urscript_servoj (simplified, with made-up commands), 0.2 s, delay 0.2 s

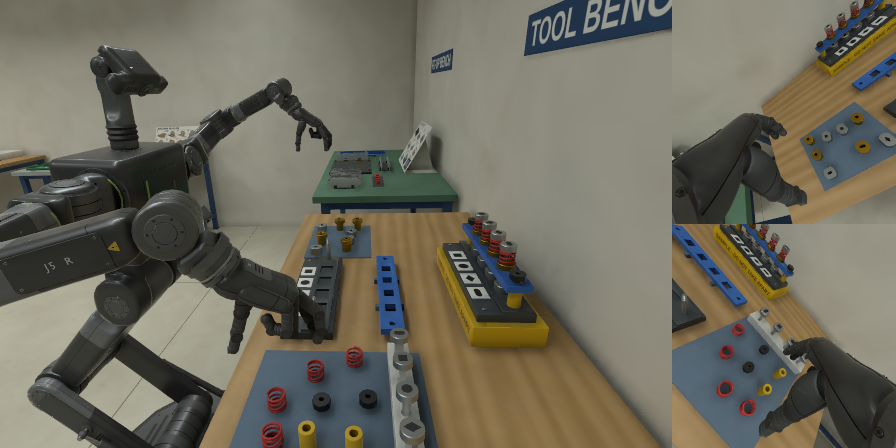R joints 88 85 -74 104 91 -64 3, 456 -422 1023, 0 0 -100, 96 30 0, 96, tips 15 -12 123, 23 106 124, 6 106 125, -10 40 66, -21 39 60. L joints 18 103 12 106 99 -76 19, 395 448 1163, 0 0 -100, -100 0 0, 86, tips 15 5 124, 23 -95 126, 6 -99 125, -10 -40 66, -21 -39 60. Torso joints 281. Base. Camera 591 -853 1359, -9 93 -35, 100 8 -4
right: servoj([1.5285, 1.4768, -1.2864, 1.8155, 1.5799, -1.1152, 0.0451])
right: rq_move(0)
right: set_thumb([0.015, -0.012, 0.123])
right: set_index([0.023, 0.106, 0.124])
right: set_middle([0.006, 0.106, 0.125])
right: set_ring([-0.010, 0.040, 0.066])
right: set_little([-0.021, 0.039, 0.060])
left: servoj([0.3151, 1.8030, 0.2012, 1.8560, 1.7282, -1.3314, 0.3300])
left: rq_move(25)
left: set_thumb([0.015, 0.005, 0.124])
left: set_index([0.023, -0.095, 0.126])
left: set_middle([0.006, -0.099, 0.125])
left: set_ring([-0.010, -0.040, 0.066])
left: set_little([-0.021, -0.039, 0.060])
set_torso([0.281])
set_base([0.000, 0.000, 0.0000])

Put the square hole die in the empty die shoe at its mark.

right: set_ring([-0.010, 0.040, 0.067])
left: servoj([0.0267, 1.8241, 0.2118, 1.8822, 1.6576, -1.0548, 0.3638])
left: rq_move(108)
left: set_thumb([0.015, -0.012, 0.124])
left: set_index([0.024, -0.082, 0.125])
left: set_middle([0.006, -0.083, 0.125])
set_base([0.000, 0.000, -0.0001])
